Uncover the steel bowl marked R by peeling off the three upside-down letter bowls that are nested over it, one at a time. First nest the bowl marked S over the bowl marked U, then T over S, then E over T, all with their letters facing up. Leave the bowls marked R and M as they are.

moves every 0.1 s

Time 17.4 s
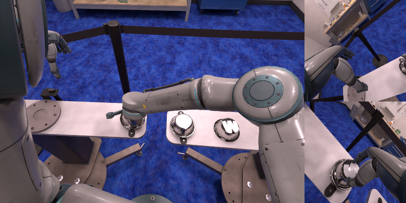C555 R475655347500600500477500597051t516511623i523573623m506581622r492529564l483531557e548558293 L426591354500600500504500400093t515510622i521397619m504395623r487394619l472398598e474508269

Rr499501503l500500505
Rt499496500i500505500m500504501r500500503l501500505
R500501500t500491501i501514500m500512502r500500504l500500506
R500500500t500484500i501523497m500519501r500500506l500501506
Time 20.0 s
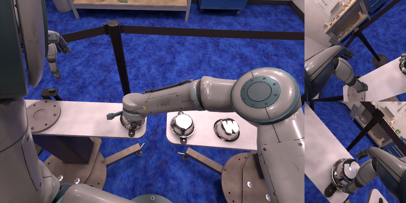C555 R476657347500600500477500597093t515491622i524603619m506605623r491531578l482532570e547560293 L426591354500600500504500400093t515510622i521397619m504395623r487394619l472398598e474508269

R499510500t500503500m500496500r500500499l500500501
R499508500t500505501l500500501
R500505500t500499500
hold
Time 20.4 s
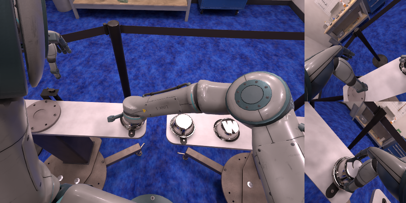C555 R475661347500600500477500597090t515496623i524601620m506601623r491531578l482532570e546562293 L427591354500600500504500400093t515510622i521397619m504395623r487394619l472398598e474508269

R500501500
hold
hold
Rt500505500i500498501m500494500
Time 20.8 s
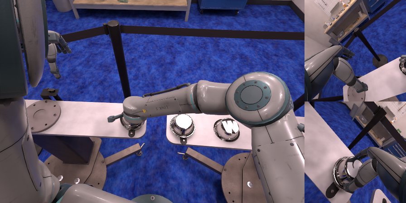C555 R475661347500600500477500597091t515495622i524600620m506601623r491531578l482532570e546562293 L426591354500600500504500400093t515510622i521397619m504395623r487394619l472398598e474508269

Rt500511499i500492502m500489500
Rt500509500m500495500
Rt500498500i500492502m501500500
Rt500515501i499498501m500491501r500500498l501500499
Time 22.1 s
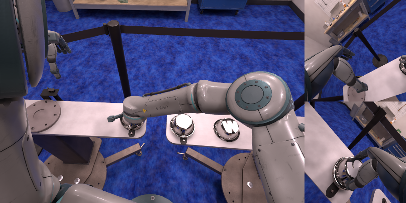C555 R475661347500600500477500597078t515502623i524595622m506595623r492528568l483530559e546562293 L426591354500600500504500400093t515510622i521397619m504395623r487394619l472398598e474508269

R500501501t502539494i499485502m500478498r500500496l500501498
Rt502536495i499486502m500479498r500500496
R500499501t502534495i498487502m500481498
R500498501t501532496i498488502r500500497l501500500
R500498501t501531496i499489501m501482498
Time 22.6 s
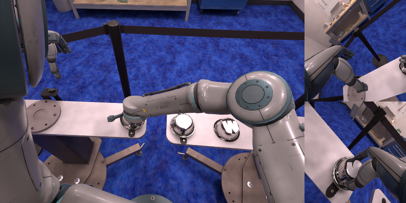C555 R475660347500600500477500597078t515501623i524594622m505594623r492528565l483531557e546562293 L426591354500600500504500400093t515510622i521397619m504395623r487394619l472398598e474508269

R500498501t501530497i499490502m501483499
Rm501484499r500501498
R500499500
Rt501533496i499489502m500482499
Rt501536495i499488502m500481498r500500498
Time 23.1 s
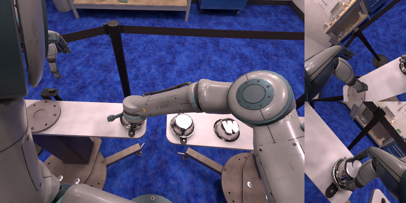C555 R475660347500600500477500597078t515501623i524594622m506594623r492529565l483531556e547561293 L426591354500600500504500400093t515510622i521397619m504395623r487394619l472398598e474508269

Rt502543492i498484502m500477497
R500499500t502544492i498483502m500476497
R500498500t502543492i498484502
R500497500t501534495i499489501m501482498
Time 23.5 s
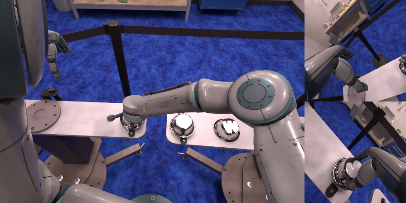C555 R475659347500600500477500597076t515502623i524593622m505593623r492529564l483531556e547561293 L426591354500600500504500400093t515510622i521397619m504395623r487394619l472398598e474508269

R500495501t501528497i499492501m501485499l500501500
R500494500t500524498i499494501m501487499
R499494500l500500501
R499495500t501526497i498492501m501485499
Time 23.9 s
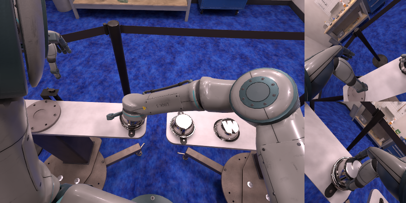C555 R475657347500600500477500597077t515502622i524594622m506594623r492529564l483531556e547559293 L426591354500600500504500400093t515510622i521397619m504395623r487394619l472398598e474508269

Rt501528497i498491501m501484499
R500499499t501531496i498488502m501481499
R500499499t502539493i498483502m500476498
R500499500t501532496i498487502m500481499
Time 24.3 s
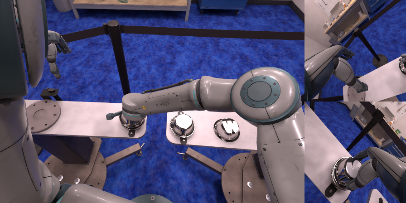C555 R475656347500600500477500597076t515503622i524595622m506595623r492529564l483531556e547559293 L426591354500600500504500400093t515510622i521397619m504395623r487394619l472398598e474508269

Rt502538494i498485502m500477498
Rt502537494
R500499500t502536495i499486502m501478498
R500497500t502535495i499487502m501479498
R500495500t502533495i498488501m501480498
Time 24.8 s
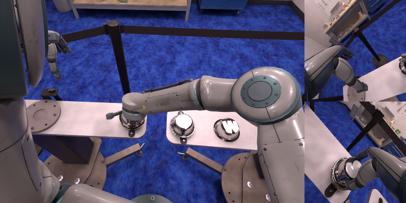C555 R475656347500600500477500597076t515503623i524594622m506594623r492529564l483531556e547559293 L426591354500600500504500400093t515510622i521397619m504395623r487394619l472398598e474508269

R500493500t502532496i498489502m500481499
R501490500t501530497i498490502m500482499
R501488499m500483499
R501486499t501529497i498491502
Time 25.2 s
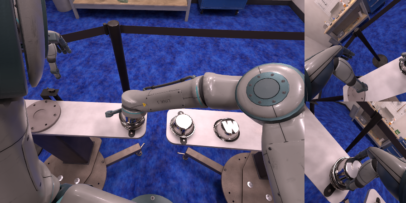C555 R475652347500600500477500597077t515502623i524594622m506594623r492529564l483531556e548556292 L426591354500600500504500400093t515510622i521397619m504395623r487394619l472398598e474508269

R501483500
R503482500
R506483499t502532496i499490501m501482498
R513487498t502533496i499489502m501481499
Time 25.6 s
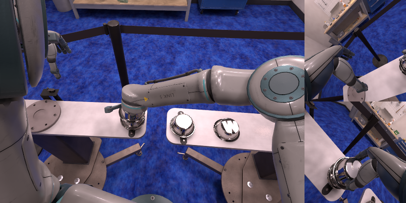C555 R477645346500600500477499597077t515503622i523594622m506594623r492529564l483531556e551551290 L427591354500600500504500400093t515510622i521397619m504395623r487394619l472398598e474508269

R520490498t502534495i499487502m501480498
R525494497t502541493i498484502m500476498e523493496
R526496497t502540493
R526498496t502539494i498486502m500478498
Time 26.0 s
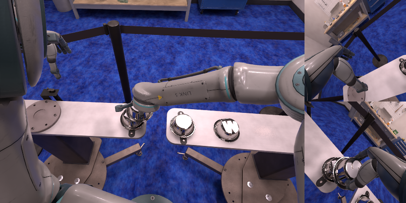C555 R487642345499600501477499597076t515503622i524594622m506594623r492529564l483531556e560548289 L426591354500600500504500400093t515510622i521397619m504395623r487394619l472398598e474508269

R527499496t502537494i498487502
R528500496499500499500t502535495i498488502m501479498
R529501496t502534495i498489501m501480498
R529501496t502532496m501481499
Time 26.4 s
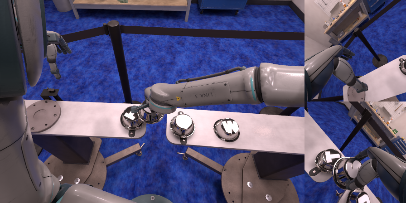C555 R499642344500600500477500597076t515503623i524594622m506594623r492529564l483531556e569545285 L426591354500600500504500400093t515510622i521397619m504395623r487394619l472398598e474508269

R529501496500500500500t502531496i499490501m500482498
R528500496t501530496i499491501
R528501495m500482499
R527501495t501530497m501483499e522500489
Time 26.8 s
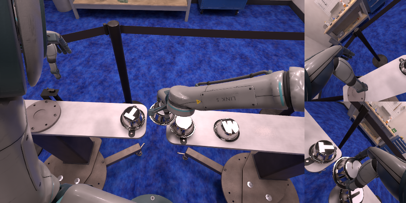C555 R511642342500600500477500597076t515503623i524594622m506594623r492529564l483531556e578543281 L426591354500600500504500400093t515510622i521397619m504395623r487394619l472398598e474508269

R527501495t501529497
R525501496
R524502497
R522503498
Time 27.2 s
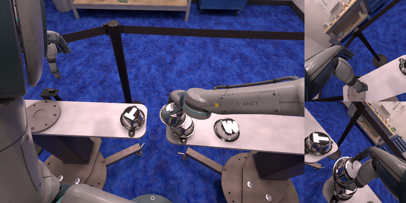C555 R522642340500600500477500597077t515502622i524594622m507594623r492529564l483531556e587543276 L426591354500600500504500400093t515510622i521397619m504395623r487394619l472398598e474508269

R521504498t501531496m500482498
R518505498t502532496i498490502
R515507498t502533496m500481499
R512508498
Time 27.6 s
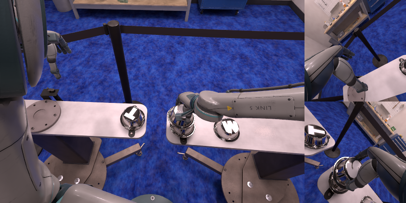C555 R530645339500600500477500597076t515503622i524594622m506594623r492529564l483531556e591544273 L426591354500600500504500400093t515510622i521397619m504395623r487394619l472398598e474508269

R509509498
R506508499
R503506500t502534495i499489501m500480498
R501504500
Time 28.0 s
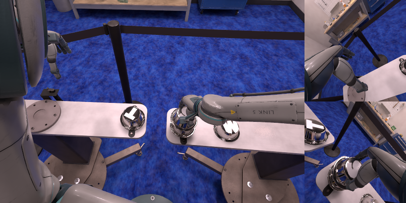C555 R533648339500600500477500597076t515503622i524594622m506594623r492529564l483531556e593546273 L426591354500600500504500400093t515510622i521397619m504395623r487394619l472398598e474508269

R500503500
Rt501534495m501480498
Rt500525498i499492502m501484499
Rt499519499i499495501m501487499
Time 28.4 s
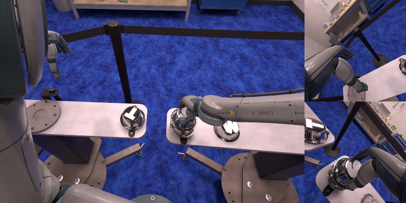C555 R533649339500600500477500597077t515503622i524595622m506595623r492529564l483531556e593547273 L426591354500600500504500400093t515510622i521397619m504395623r487394619l472398598e474508269

Rt499514500i499497501m501490500
Rt500526498i498491502m501483499r499500500l501500502
R500501500t502538494i498486502m500477498
R500502499t503542492i498483502m500475497r500500499l501500501
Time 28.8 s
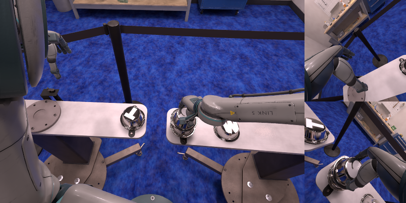C555 R533649339500600500477500597076t515503622i523594622m507594623r492529565l483531557e593547273 L426591354500600500504500400093t515510622i521397619m504395623r487394619l472398598e474508269

R500503499499500499500t503544490i498481502m500472496
R500504499498500499500t503544490e498502503
R500506499498500498500i499481500m499481496e497503504
R500507498498500498500t498466506i502511499m499519503r499501510l500501510
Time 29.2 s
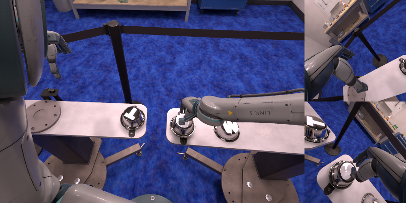C555 R533651338502600498477502597011t517545614i522575624m506568619r492529564l483531557e592548274 L426591354500600500504500400093t515510622i521397619m504395623r487394619l472398598e474508269

R500505499
Rm500517502
Rr500501503l500500503
Rr500501503l500500502
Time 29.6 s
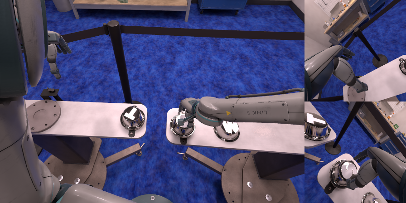C555 R533652338503600497477504597068t515506622i524589623m506590623r492530575l483532566e592548275 L426591354500600500504500400093t515510622i521397619m504395623r487394619l472398598e474508269

R499500500501500501500t500487500i500512497m500512500l500501502
R498499500503500502500t500484500i500514496m500515500r500501502l500501504
R497498500503500502500
R494497501
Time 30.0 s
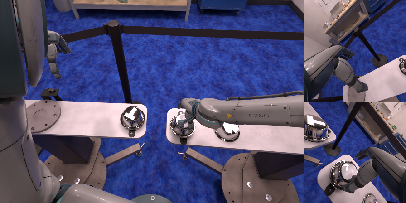C555 R532652338501600500477500597093t515491622i524602619m506604623r492531578l482532570e593549274 L426591354500600500504500400093t515510622i521397619m504395623r487394619l472398598e474508269

R490496501
R487494502
R485493503
R482493503
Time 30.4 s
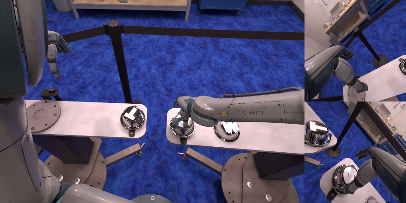C555 R527650339501600500477500597093t515490622i524603619m506605623r492531579l482532570e590548276 L427591354500600500504500400093t515510622i521397619m504395623r487394619l472398598e474508269

R479493503
R476494503
R474496504
R472499504e484504511
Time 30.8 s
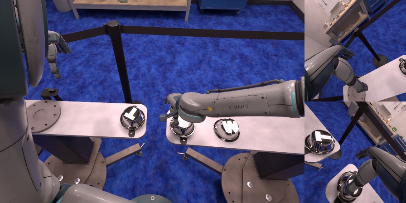C555 R517647340501600500477500597093t515490622i524603619m506605623r492531579l482532570e583546280 L427591354500600500504500400093t515510622i521397619m504395623r487394619l472398598e474508269

R470499505
R469499505
R468499505
R467500505
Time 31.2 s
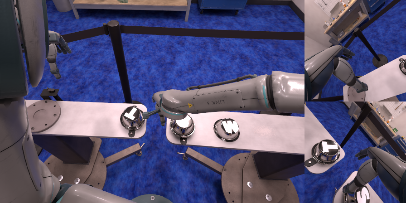C555 R504647342501600500477500597093t515490622i524603619m506605623r492531579l482532570e573548286 L426591354500600500504500400093t515510622i521397619m504395623r487394619l472398598e474508269

R466501506
R468501505
R469500505
R469500505
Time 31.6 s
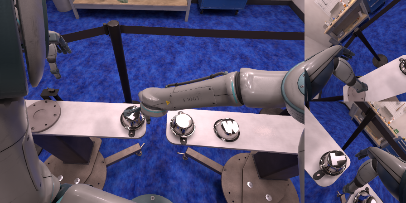C555 R489647345501600500477500597093t515490622i524603619m506605623r492531579l482532570e561551289 L427591354500600500504500400093t515510622i521397619m504395623r487394619l472398598e474508269

R470502504
R472505504
R478511503
R485516502
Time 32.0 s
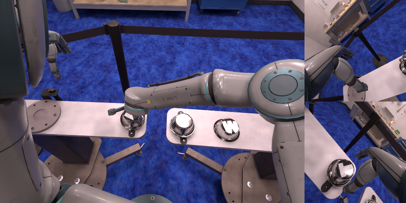C555 R478650346501600500477500597093t515490622i524603619m506605623r492531579l482532570e551555292 L427591354500600500504500400093t515510622i521397619m504395623r487394619l472398598e474508269

R492520501
R497521500
R499519499e499515503
R500517500t500502500i500499501m500499500
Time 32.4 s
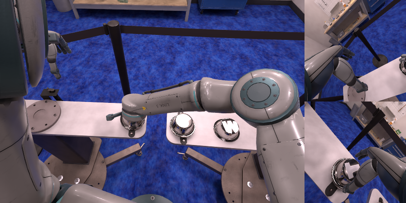C555 R475658346501600500477500597093t515490622i524603619m506605623r492531579l482532570e548561293 L426591354500600500504500400093t515510622i521397619m504395623r487394619l472398598e474508269

R500514500t500505501i500498501m500498500r500500499
R500512500t501514502i500494502m500493501r500499496l500500498
R500508500t500506501i500497501m500497501r500500499l500501500
R500505501t501519501i500491502m500490501r500499496l501500498
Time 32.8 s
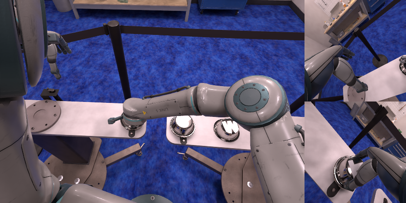C555 R475663346501600500477500597087t515498624i524600620m506600624r492531577l482532569e547565294 L427591354500600500504500400093t515510622i521397619m504395623r487394619l472398598e474508269

Rt500519500i499491502m500491500r500499496l501499496
Rt501518501i499493502
Rt500512500i500496501m500495500r500499496l501499496
Rt500503500i500499500m500499500r500499496l501500496
Rt500500499i500499500m500502500r500499496l501500496
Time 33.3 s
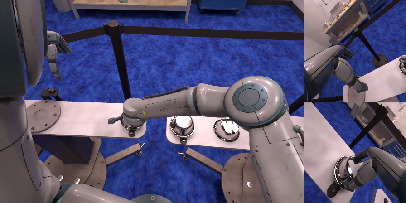C555 R475664347501600500477500597086t515498623i524599621m506598624r492530571l483531562e547565294 L426591354500600500504500400093t515510622i521397619m504395623r487394619l472398598e474508269

R500501500t500511501i500496501m500497500r500499496
R500500500t501526500i499489502m500489500r500500496
Rt501534499i499485503m500484500r500500496l500500499
Rr500500496l500500498
Rt502534497i499484503m500483500r500500496
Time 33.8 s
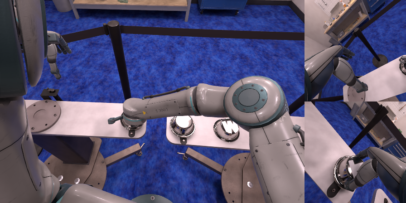C555 R475664347501600500477500597083t515499623i524597621m506597624r492529567l483531559e547565294 L426591354500600500504500400093t515510622i521397619m504395623r487394619l472398598e474508269

Rr500500496l501500499
Ri499486502m500484499l501500499
Rt502535497
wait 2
R500500500
R501499500
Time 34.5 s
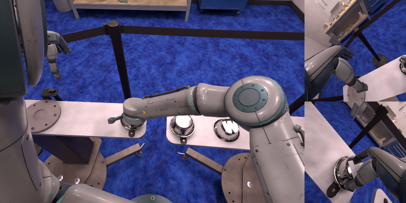C555 R475663347501600500477501597082t515499623i524596621m506596623r492529564l483531557e547565294 L426591354500600500504500400093t515510622i521397619m504395623r487394619l472398598e474508269

R500498500
R500496500
R500494500
R500494501
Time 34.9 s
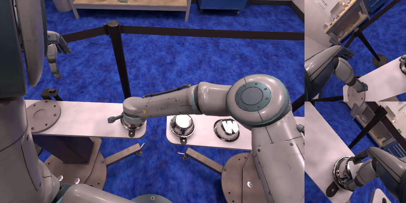C555 R476662347501600500477500597081t515500623i524595622m506596623r492529564l483531557e547564294 L426591354500600500504500400093t515510622i521397619m504395623r487394619l472398598e474508269

R499495501
R500495500
R500496500
hold
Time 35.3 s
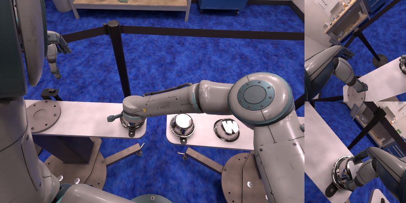C555 R475660347501600500477500597081t515500623i524595622m506596623r492529564l483531557e548563293 L426591354500600500504500400093t515510622i521397619m504395623r487394619l472398598e474508269

R500499500
R500499500t501535497i498489502m501485500
hold
hold
R500498500
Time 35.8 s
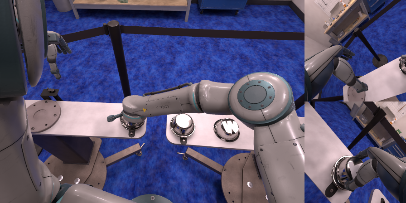C555 R475660347501600500477500597081t515500623i524596622m506596623r492529564l483531557e548563293 L426591354500600500504500400093t515510622i521397619m504395623r487394619l472398598e474508269

R500496500499500500500
R500493500498500499500
R499491501498500498500
R499490501498500497500
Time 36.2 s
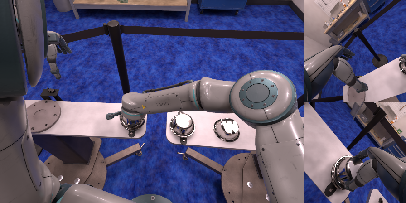C555 R475657347502600498477502597081t515500623i524596622m506596623r492529564l483531557e547561293 L426591354500600500504500400093t515510622i521397619m504395623r487394619l472398598e474508269

R499490500498500498500
R499491500499500499500
R500494500499500499500
hold
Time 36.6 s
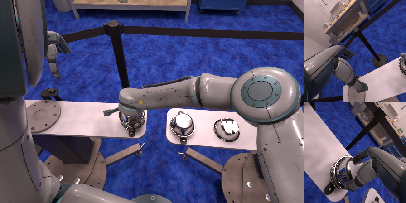C555 R475654347504600496477505597081t515500623i524596622m506596623r492529564l483531557e547559293 L426591354500600500504500400093t515510622i521397619m504395623r487394619l472398598e474508269

hold
Rt503535497
hold
R500499500
R500498500499500499500
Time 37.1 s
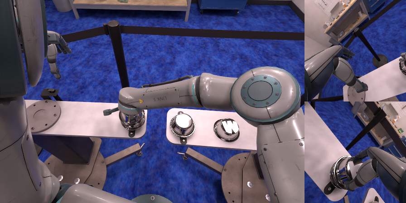C555 R475653347505600496477505597081t515500623i524596622m506596623r492529564l483531557e547559293 L426591354500600500504500400093t515510622i521397619m504395623r487394619l472398598e474508269

R501496500
R501492500499500499500
R500488499
R500485500
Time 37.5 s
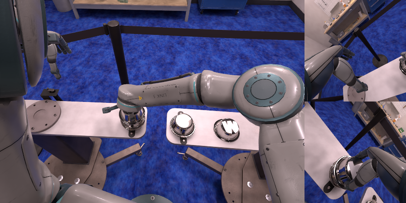C555 R475650347506600494477507597081t515500623i524596622m506596623r492529564l483531557e547557292 L426591354500600500504500400093t515510622i521397619m504395623r487394619l472398598e474508269

R502484500
R510487499
R519491497
R525494496
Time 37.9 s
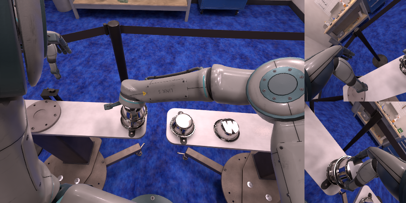C555 R480645346506600494477507597081t515500623i524596622m506596623r492529564l483531557e552552291 L427591354500600500504500400093t515510622i521397619m504395623r487394619l472398598e474508269

R528496496i498490502
R530498495
R532499495
R533499495
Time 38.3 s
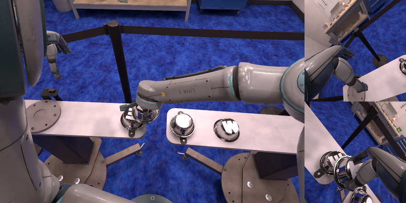C555 R493644344506600495477507597081t515500623i523596621m506596623r492529564l483531557e562548288 L426591354500600500504500400093t515510622i521397619m504395623r487394619l472398598e474508269

R534499494
R535500494
R535500494
R536500494
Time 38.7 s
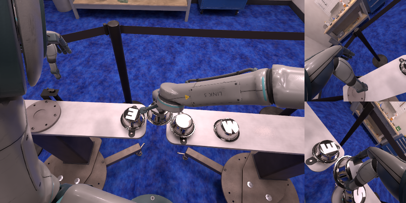C555 R507643342506600495477507597081t516500623i523596621m506596623r492529564l483531557e574545284 L426591354500600500504500400093t515510622i521397619m504395623r487394619l472398598e474508269

R536500494e528498486
R534501494e527500486
R534502495
R531502495
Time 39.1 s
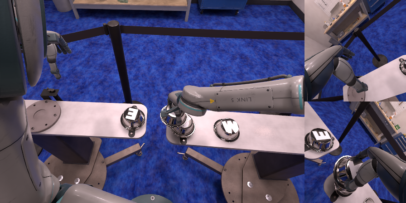C555 R523644339506600495477507597081t516500623i523596621m506596623r492529564l483531557e585544278 L426591354500600500504500400093t515510622i521397619m504395623r487394619l472398598e474508269

R528504496
R520509498
R513515499t501535497i499491502
R507518500
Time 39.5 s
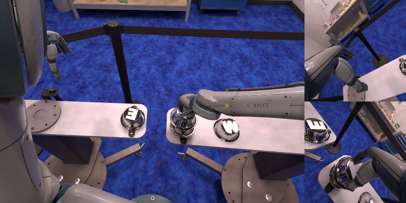C555 R532648338506600494477507597081t515500623i523596621m506596624r492529564l483531557e591546275 L426591354500600500504500400093t515510622i521397619m504395623r487394619l472398598e474508269

R502519500
R499515500
R499512499
R500508500
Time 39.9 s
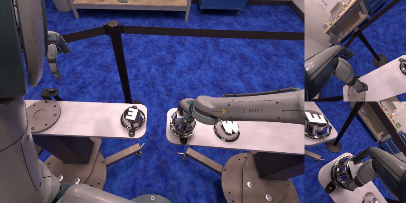C555 R532654338506600494477507597081t515501623i523596621m506596624r492529564l483531557e591550277 L427591354500600500504500400093t515510622i521397619m504395623r487394619l472398598e474508269

R500505500
hold
hold
hold
R501501499
